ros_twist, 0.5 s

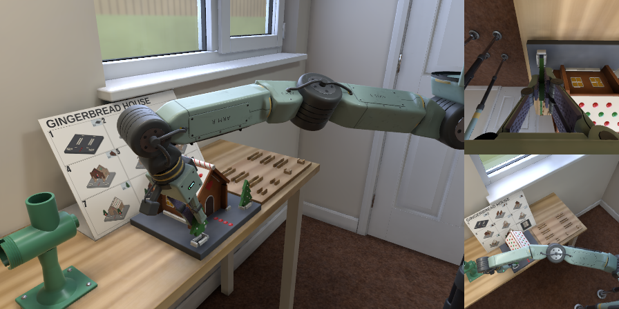R 589 498 91, 3 -47 -88, 100 7 0, 8. Base. Camera 154 910 475, 59 -72 -38, -77 -63 0

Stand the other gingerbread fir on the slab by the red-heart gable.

twist: {linear: {x: -0.001, y: 0.001, z: -0.041}, angular: {x: 0.00, y: -0.02, z: 0.00}}
gripper: {position: 0.008}
cmd_vel: {linear: {x: 0.000, y: 0.000}, angular: {z: 0.000}}
